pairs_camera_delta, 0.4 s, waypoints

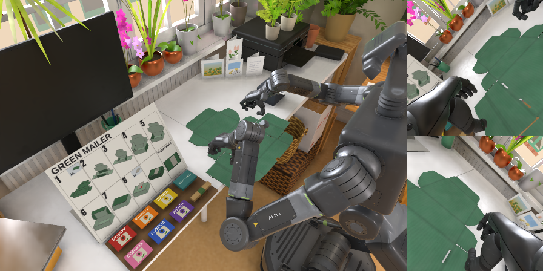R 226 -104 1274, 6 74 67, -82 -34 46, 27, tips 16 17 107, 16 76 108, 6 44 74, -10 40 66, -22 40 59. L 81 78 1054, -4 76 65, 65 52 -56, 62, tips 15 -8 124, 21 -85 125, 4 -85 126, -12 -86 122, -27 -88 109. Base. Camera 1609, -2 -72 -69

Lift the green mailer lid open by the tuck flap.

R: position x=+0 y=+0 z=+0 rotation rx=+0.0 ry=+0.2 rz=-0.1 grip=-1 thumb thumb_x=+0 thumb_y=+1 thumb_z=-1 index index_x=+0 index_y=+0 index_z=-1 middle middle_x=+0 middle_y=+0 middle_z=+0 ring ring_x=+0 ring_y=+0 ring_z=+0 little little_x=+0 little_y=-1 little_z=+0 | L: position x=+0 y=+0 z=+0 grip=-3 thumb thumb_x=+44 thumb_y=-32 thumb_z=-7 index index_x=+2 index_y=-29 index_z=-7 middle middle_x=+0 middle_y=-21 middle_z=+1 ring ring_x=-1 ring_y=-13 ring_z=+0 little little_x=-2 little_y=-3 little_z=-1 | base forward=+0 left=+0 turn_left=+0.0
